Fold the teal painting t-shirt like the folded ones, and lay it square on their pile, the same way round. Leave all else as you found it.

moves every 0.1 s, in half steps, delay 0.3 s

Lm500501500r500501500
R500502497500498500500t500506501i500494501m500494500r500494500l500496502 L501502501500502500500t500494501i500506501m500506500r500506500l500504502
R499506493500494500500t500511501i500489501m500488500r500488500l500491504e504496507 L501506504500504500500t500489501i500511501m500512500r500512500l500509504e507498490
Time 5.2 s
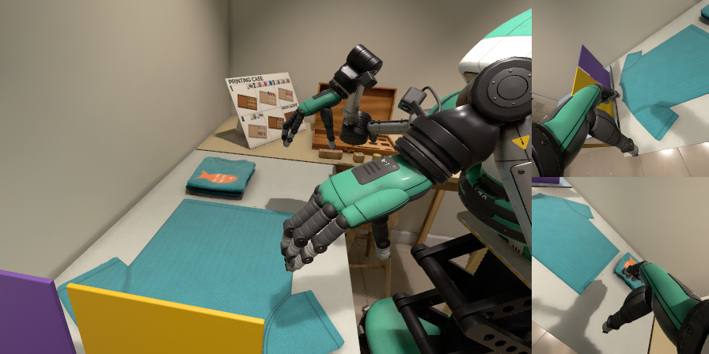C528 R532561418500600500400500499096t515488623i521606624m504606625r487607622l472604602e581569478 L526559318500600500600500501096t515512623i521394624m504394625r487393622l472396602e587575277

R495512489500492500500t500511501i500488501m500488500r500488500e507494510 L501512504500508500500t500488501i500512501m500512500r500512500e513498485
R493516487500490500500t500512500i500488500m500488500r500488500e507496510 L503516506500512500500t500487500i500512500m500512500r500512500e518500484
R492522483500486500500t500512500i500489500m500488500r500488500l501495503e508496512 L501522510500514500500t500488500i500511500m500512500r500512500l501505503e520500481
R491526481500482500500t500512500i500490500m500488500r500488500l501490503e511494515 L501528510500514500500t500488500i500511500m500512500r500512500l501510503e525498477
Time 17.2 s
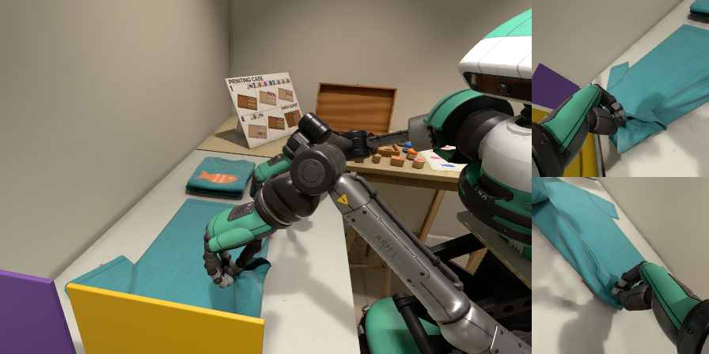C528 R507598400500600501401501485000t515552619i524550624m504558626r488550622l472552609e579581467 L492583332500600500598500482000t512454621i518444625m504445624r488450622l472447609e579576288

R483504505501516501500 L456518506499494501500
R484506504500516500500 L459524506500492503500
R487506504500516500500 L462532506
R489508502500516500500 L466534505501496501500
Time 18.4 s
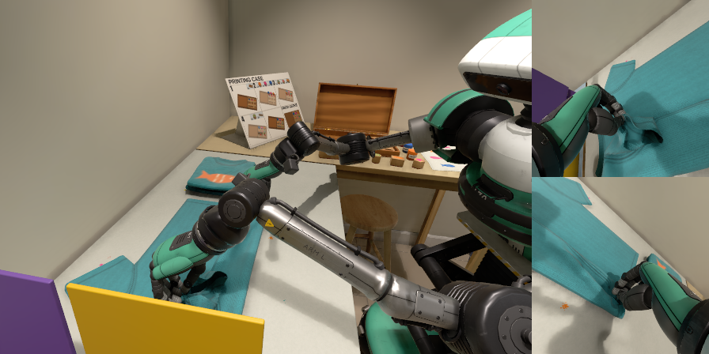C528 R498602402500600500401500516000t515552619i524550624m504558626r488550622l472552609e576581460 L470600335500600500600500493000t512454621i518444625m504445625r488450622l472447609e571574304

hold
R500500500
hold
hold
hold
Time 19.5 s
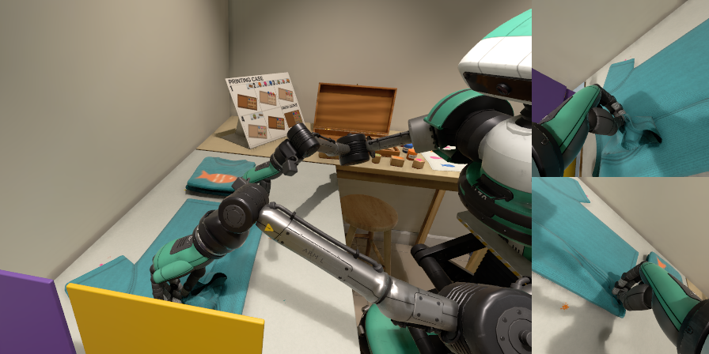C528 R499603402500600500402500517000t515552619i524550624m504558626r488550622l472552609e576582460 L470601335499600500600501493000t512454621i518444625m504445625r488450622l472447609e572575304

hold
R503498500 L501498499
hold
hold
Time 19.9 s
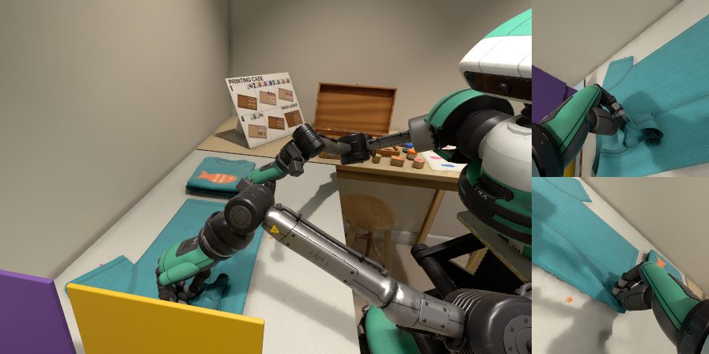C528 R502603402500600500402500518000t515552619i524550624m504558626r488550622l472552609e577582461 L473601335500600500600500494000t512454621i518444625m504445625r488450622l472447609e573576302

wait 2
R499500501t504516491i496490495m501490495r500501500l500502500 L497500500t507477488i502516493m500507497r500498500l500499500
R496500501t502499499i497501499m500499498r499508500l499508501 L496500501t505494497i502504497m500498499r499492500l500492501
R493500501499500499500t501478504i499513501m500509499r500516500l499516501 L491500503499502501500t503516502i502490500m500488500r500482500l500483501
R490498501t501472505i501518501m501512499r500520501l501515500 L489498502t502524503i500485500m501487500l499483500
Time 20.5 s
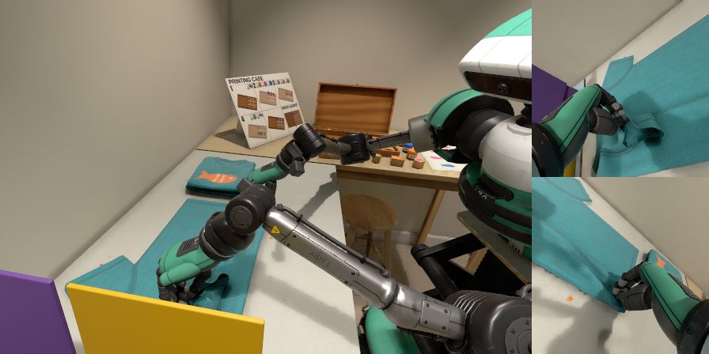C528 R502603402500600500402500518000t515552619i524550624m504558626r488550622l472552609e577582462 L473601335500600500600500494000t512454621i518444625m504445625r488450622l472447609e573576302

R484496504t503468506i500516502m501512500r501513500l501510499 L486496502t501526503i500485501m500487501r501491500l501489499
R480494505t500485502i499510501m500506501l501508499 L481494504t500513501i500492500r500494500l501494499
R477490502t500496500 L477488505500502500500t500503500i500498500m500498500
R477484502 L477484505500504500500i500501500
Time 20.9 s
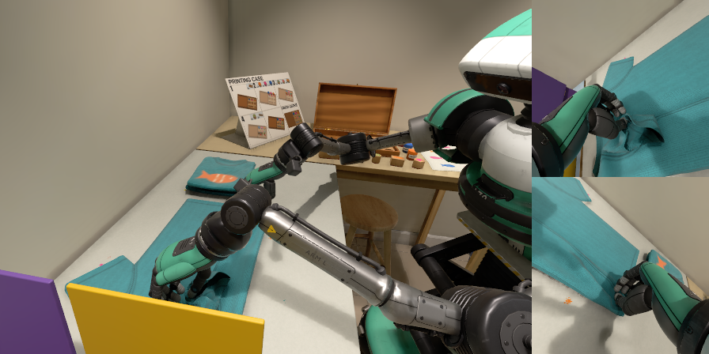C528 R501603402501600500402501517013t515536623i522562624m504566625r487566622l471566610e576581461 L471601335500600500600500493016t515466623i521436625m504435625r487434622l472432610e572575303

R480476502 L481476504
R484468504 L487470504501502501500
R490460504 L491466503501504501500
R493456501 L494462503499504501500
